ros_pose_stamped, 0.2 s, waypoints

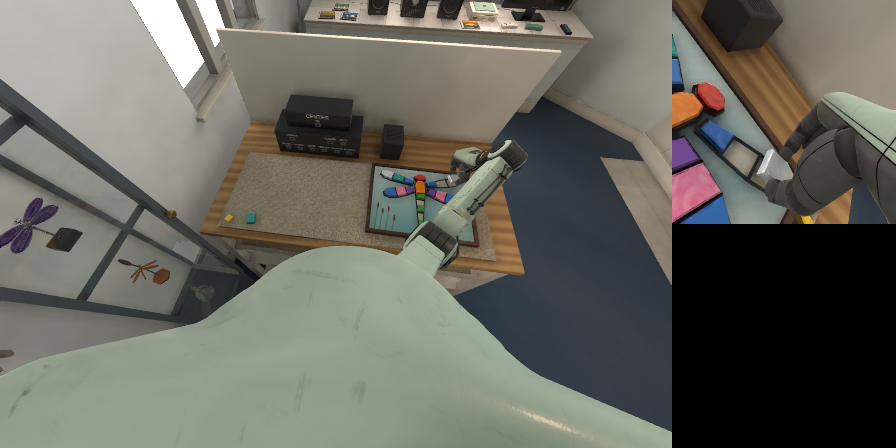R 715 -392 62, 4 -16 -99, 97 24 0, 15, tips 20 33 148, 20 80 150, 8 54 76, -13 51 67. Camera 94 6 746, 47 6 -88, 12 -99 0
pose: {position: {x: 0.7153, y: -0.3918, z: 0.0622}, orientation: {x: 0.616, y: 0.784, z: -0.051, w: 0.063}}
gripper: {position: 0.0148}
thumb: {thumb_x: 0.0198, thumb_y: 0.0331, thumb_z: 0.1483}
index: {index_x: 0.0203, index_y: 0.0801, index_z: 0.1495}
middle: {middle_x: 0.0081, middle_y: 0.0540, middle_z: 0.0760}
ring: {ring_x: -0.0134, ring_y: 0.0510, ring_z: 0.0673}

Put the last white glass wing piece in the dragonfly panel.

pose: {position: {x: 0.7164, y: -0.3945, z: 0.0580}, orientation: {x: 0.617, y: 0.782, z: -0.055, w: 0.068}}
gripper: {position: 0.0000}
thumb: {thumb_x: 0.0207, thumb_y: 0.0420, thumb_z: 0.1463}
index: {index_x: 0.0220, index_y: 0.0715, index_z: 0.1476}
middle: {middle_x: 0.0081, middle_y: 0.0535, middle_z: 0.0764}
ring: {ring_x: -0.0134, ring_y: 0.0508, ring_z: 0.0677}
